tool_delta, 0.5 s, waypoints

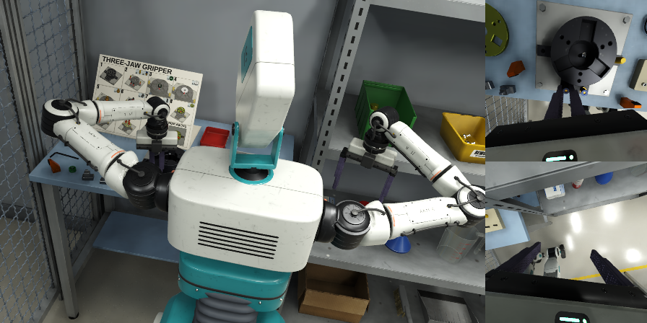R 448 787 997, 0 100 0, 88 0 -47, 128. L -184 921 1162, 0 100 0, 99 0 13, 15. Base. Camera 969, 7 58 81, 99 -12 0

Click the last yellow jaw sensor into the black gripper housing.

R500500500501500500500 L500500483500500500515 B500500500
